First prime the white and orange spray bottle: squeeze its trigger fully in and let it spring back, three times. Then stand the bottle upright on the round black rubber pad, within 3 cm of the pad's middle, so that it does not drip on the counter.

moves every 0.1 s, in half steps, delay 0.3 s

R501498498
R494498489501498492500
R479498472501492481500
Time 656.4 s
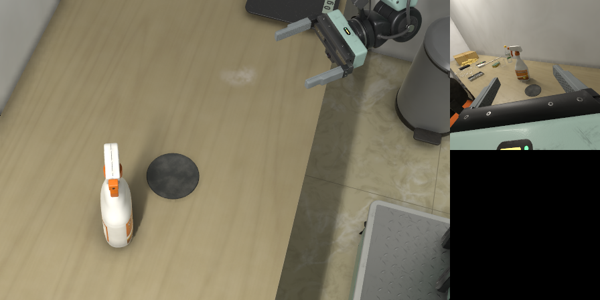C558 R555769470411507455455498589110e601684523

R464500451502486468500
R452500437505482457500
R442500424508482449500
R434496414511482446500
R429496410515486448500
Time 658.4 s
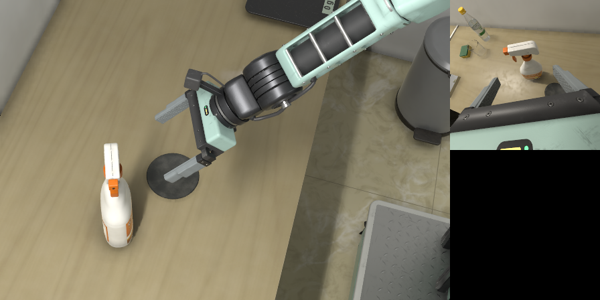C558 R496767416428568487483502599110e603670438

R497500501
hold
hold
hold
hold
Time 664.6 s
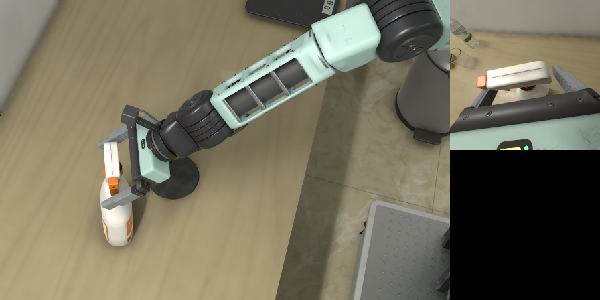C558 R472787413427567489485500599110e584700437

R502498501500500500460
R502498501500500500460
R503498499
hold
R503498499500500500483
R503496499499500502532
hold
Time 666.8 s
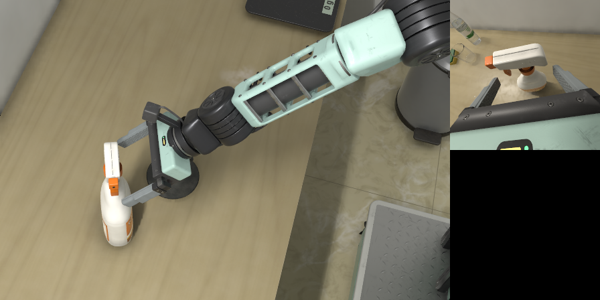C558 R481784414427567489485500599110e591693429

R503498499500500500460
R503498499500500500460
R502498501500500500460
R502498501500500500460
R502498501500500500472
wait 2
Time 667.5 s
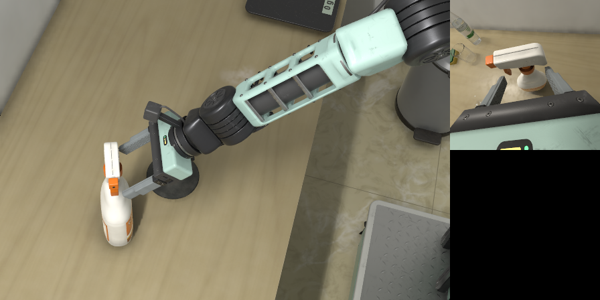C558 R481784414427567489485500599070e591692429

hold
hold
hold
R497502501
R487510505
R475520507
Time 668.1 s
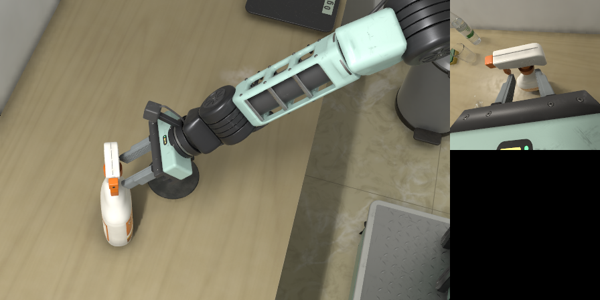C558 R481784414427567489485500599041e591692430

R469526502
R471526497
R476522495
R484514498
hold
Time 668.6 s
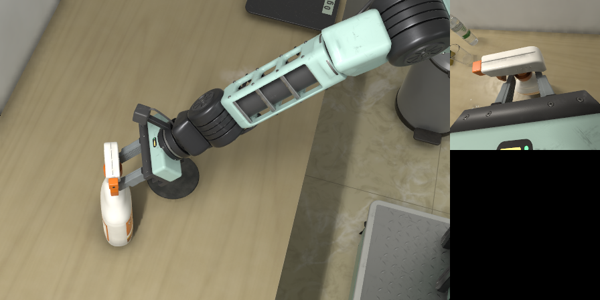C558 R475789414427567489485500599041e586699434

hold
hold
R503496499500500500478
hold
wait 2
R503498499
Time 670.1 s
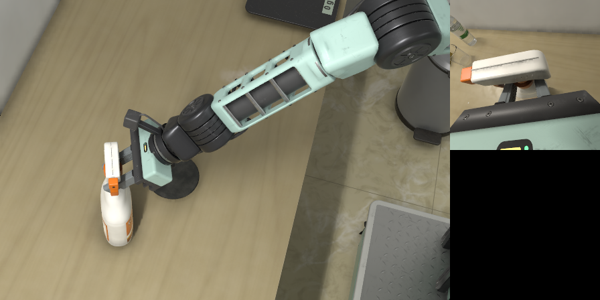C558 R473791414427568489485500599032e584702436

R515444515
R515456515
R510474508
hold
hold
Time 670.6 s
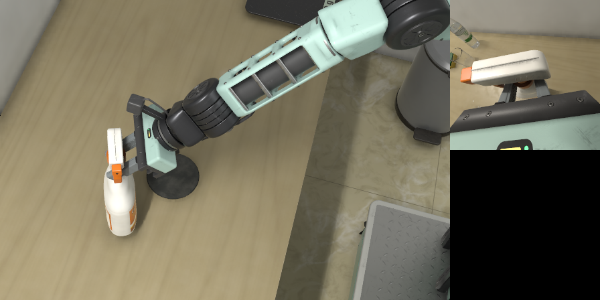C558 R475781416427568489485500599032e586694439

hold
R519492517499496502500
R536492534499492502500
R554492553502490501500
R562494560502488501500e524458499
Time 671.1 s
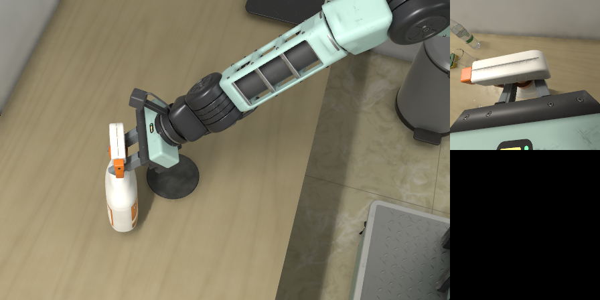C558 R476780417427567488484500599032e587691439

R570496568502488501500
R572498573500486500500
R570506568500486500500
R562516564500488500500
R545532542502492501500
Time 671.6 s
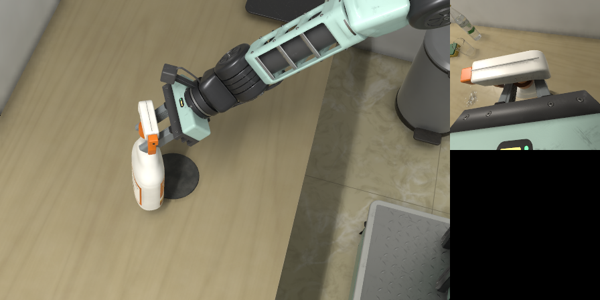C558 R491780432428567480474500597032e594680439

R526540526502496501500
R511538509
R505526504
R504512500
hold
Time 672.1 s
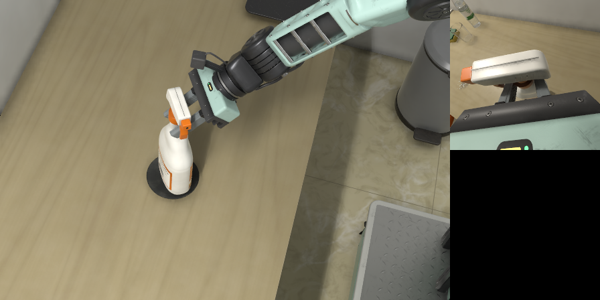C558 R500788442429567476468500595032e592682439

R504496500
hold
hold
hold
R503500499500500500515
R503500499500500500509
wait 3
R503498499
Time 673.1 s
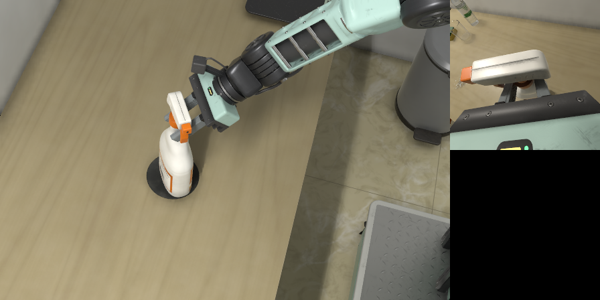C558 R500790442429567476468500595032e592684439

R504496500
R516486504
R529472508
R545454512
R557444519500500500540
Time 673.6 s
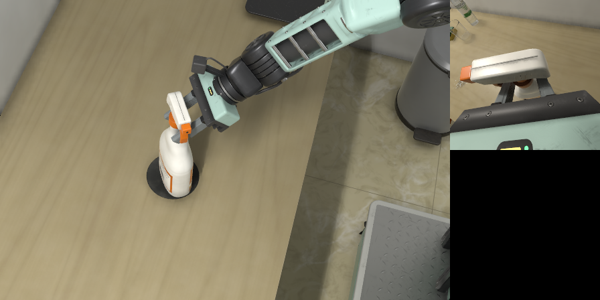C558 R501790442430567476468500595041e592683439

R564436524500500500540
R566436523500500500540
R558444517500500500540
R544456514501500498540
R527474509501500498540
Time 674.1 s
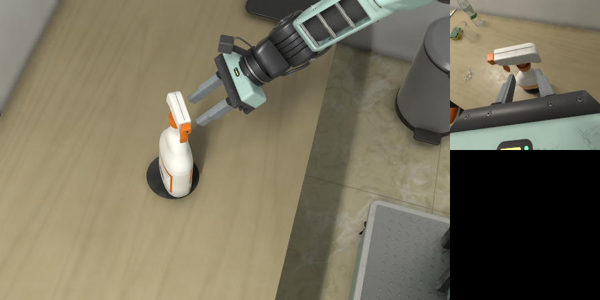C558 R514777446429567476468500595041e602668441

R514486503500500500528
hold
hold
hold
hold
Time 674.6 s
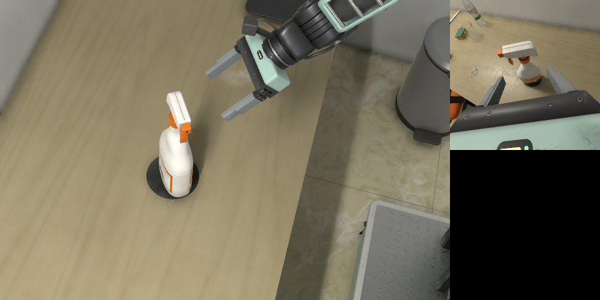C558 R521771448429567476468500595109e608662444

hold
hold
hold
hold
hold
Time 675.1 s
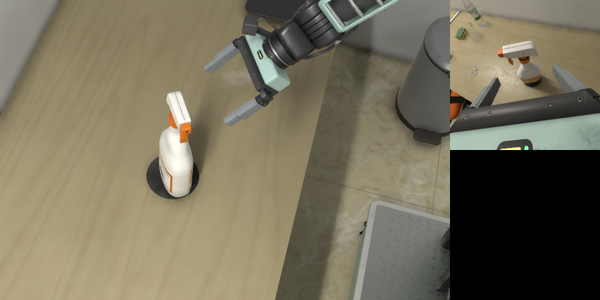C558 R520771448430567476468500595109e608662444

hold
hold
hold
hold
hold
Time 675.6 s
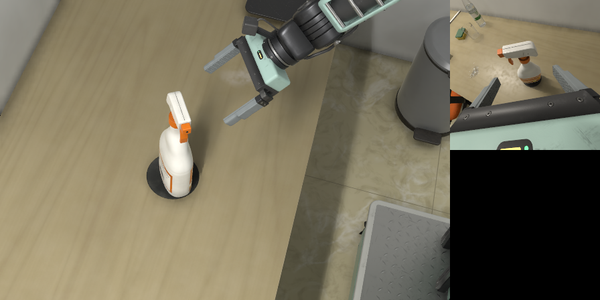C558 R520771448430567476468500595109e608662444

done
